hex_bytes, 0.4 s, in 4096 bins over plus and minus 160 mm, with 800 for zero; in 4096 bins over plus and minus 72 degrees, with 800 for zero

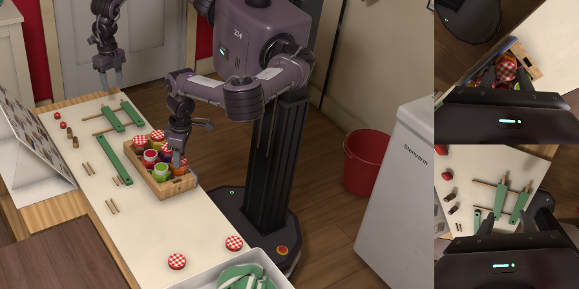R -290 1141 1665, 10 98 -15, 62 6 78, 55. L -38 1173 1329, 0 100 0, -22 0 -97, 48. Base. Camera 1280, 4 64 77, 100 -7 0

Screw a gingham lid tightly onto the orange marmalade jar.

8008008008008008007FE7F98098037FB7FFD12A82800800800
